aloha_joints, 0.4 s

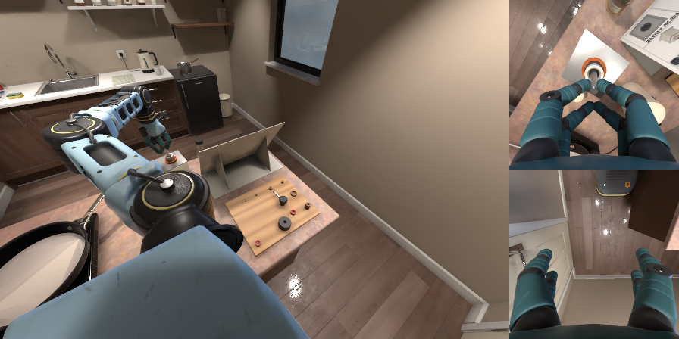R joints -32 146 32 94 -44 76 120, 484 -240 1285, 0 0 -100, 0 100 0, 112, tips 19 -66 131, 19 66 131, -19 66 131, -19 -66 131. L joints 86 121 -93 58 95 -86 68, 65 770 1134, 0 0 -100, 66 -75 0, 6, tips 18 10 131, 19 -12 132, -19 -6 130, -19 6 130. Torso joints 882. Base. Head 58 45. Camera 95 71 1585, 38 60 -71, 85 -53 0
[1.501, 2.115, -1.625, 1.014, 1.663, -1.493, 1.192, 0.06, 0.018, 0.010, 0.131, 0.019, -0.012, 0.132, -0.019, -0.006, 0.130, -0.019, 0.006, 0.130, -0.550, 2.556, 0.564, 1.646, -0.771, 1.326, 2.097, 1.00, 0.019, -0.066, 0.131, 0.019, 0.066, 0.131, -0.019, 0.066, 0.131, -0.019, -0.066, 0.131, 0.882, 0.000, 0.000, 0.000, 1.011, 0.784]

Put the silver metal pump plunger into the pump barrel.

[1.501, 2.114, -1.625, 1.013, 1.663, -1.493, 1.192, 0.76, 0.018, 0.057, 0.134, 0.019, -0.054, 0.134, -0.019, -0.061, 0.133, -0.019, 0.061, 0.133, -0.550, 2.557, 0.564, 1.646, -0.771, 1.326, 2.097, 1.00, 0.019, -0.066, 0.131, 0.019, 0.066, 0.131, -0.019, 0.066, 0.131, -0.019, -0.066, 0.131, 0.882, 0.000, 0.000, 0.000, 1.009, 0.784]
